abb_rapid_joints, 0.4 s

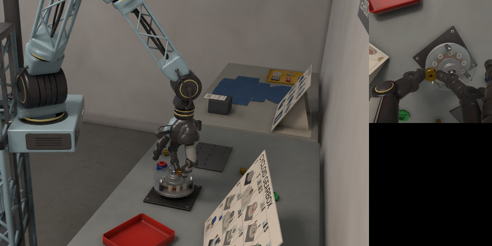R joints 61 27 43 128 -32 36 -111, 509 -201 130, 0 0 -100, -45 89 1, 17, tips 0 -21 176, 30 106 171, 0 19 179, -30 108 170. Torso joints 543. Camera 334 -1448 792, 13 92 -37, 99 -12 5
MoveAbsJ [61.1,27.5,43.1,128.2,-32.4,35.8,-110.5], vmax, fine, tool0;
g_MoveTo 17.1;
Set_thumb [0.0,-21.2,175.9];
Set_index [30.3,106.5,170.7];
Set_middle [0.0,19.2,179.3];
Set_ring [-30.3,108.4,170.1];
Set_torso [542.9];

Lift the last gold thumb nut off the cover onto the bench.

MoveAbsJ [48.2,29.4,29.4,122.0,-25.0,34.3,-73.7], vmax, fine, tool0;
g_MoveTo 2.5;
Set_thumb [0.0,-1.1,167.4];
Set_index [30.3,98.9,174.2];
Set_middle [0.0,-13.8,163.3];
Set_ring [-30.3,107.4,170.0];
